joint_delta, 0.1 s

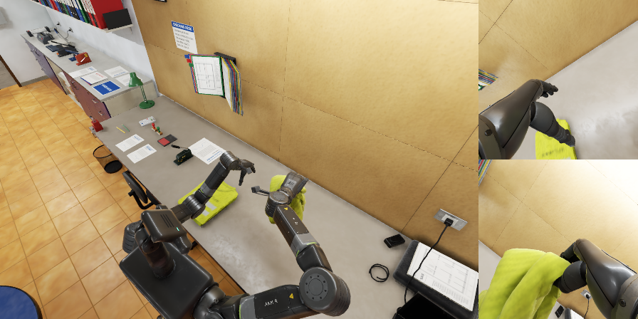R joints -38 139 56 114 52 -51 87, 546 -151 572, 57 5 -82, 82 7 57, 10, tips 16 26 125, 22 52 126, 2 50 127, -13 48 122, -28 87 110. L joints 60 7 -19 83 14 -103 19, 605 147 384, 1 0 -100, -100 0 -1, 96, tips 15 12 123, 21 -106 124, 4 -106 125, -13 -107 122, -28 -104 102. Torso joints 381. Base. Camera -106 -433 1359, 55 49 -68, 62 -78 -6

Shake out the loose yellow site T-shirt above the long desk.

R497501500497498500501490t504544480i497474487m504486492r500499499l501501499 L501499500495500503499500
